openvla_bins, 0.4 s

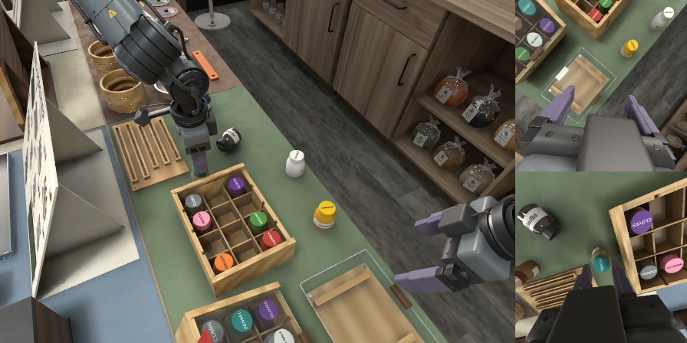R -130 -24 712, -2 64 77, 32 73 -60, 38. L 239 122 484, -37 40 84, 54 -64 54, 94. Base. Camera 1415, 1 -64 -77

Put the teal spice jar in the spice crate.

129 133 134 129 130 128 118 128 128 128 128 128 128 255 128 128 128
